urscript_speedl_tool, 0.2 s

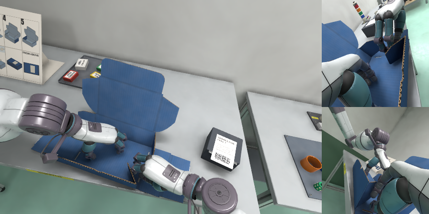R 3 559 210, -47 83 31, -69 -56 46, 6, tips 21 45 153, 30 72 154, 6 71 154. L -123 576 282, 0 100 0, -93 0 -37, 67, tips 21 -15 154, 30 -102 155, 6 -101 154. Base. Camera 599, 9 74 67, 99 -13 0

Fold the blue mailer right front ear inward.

speedl(in_tool([-0.027, -0.048, -0.050, 0.00, -0.17, 0.24]), a=5) # right
rq_move(241) # right
set_thumb([0.000, 0.000, 0.000]) # right
set_index([0.000, 0.000, 0.000]) # right
set_middle([0.000, 0.000, 0.000]) # right
speedl(in_tool([0.000, 0.000, 0.000, 0.00, 0.00, 0.00]), a=5) # left
rq_move(119) # left
set_thumb([0.000, 0.000, 0.000]) # left
set_index([0.001, 0.005, 0.000]) # left
set_middle([0.000, 0.000, 0.000]) # left
set_base([0.000, 0.000, 0.00])
